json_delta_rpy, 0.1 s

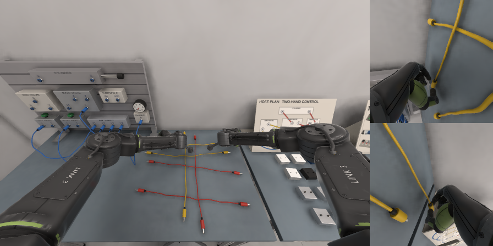R 594 -310 877, 0 -71 -71, 100 -1 0, 3, tips 18 33 106, 18 58 108, 7 45 63, -10 42 57, -22 42 52. L 597 146 860, 2 71 -71, -100 3 -1, 13, tips 18 -27 107, 17 -67 108, 6 -44 75, -10 -40 66, -21 -39 60. Base. Head 0 40. Camera 110 -1 1440, 76 0 -65, 0 -100 0

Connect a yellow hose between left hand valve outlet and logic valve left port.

{"right": {"grip": 0.00}, "left": {"position": {"x": -0.5, "y": -0.1, "z": -1.8}, "rotation": {"roll": -0.2, "pitch": 0.3, "yaw": 0.2}, "grip": 0.14}}
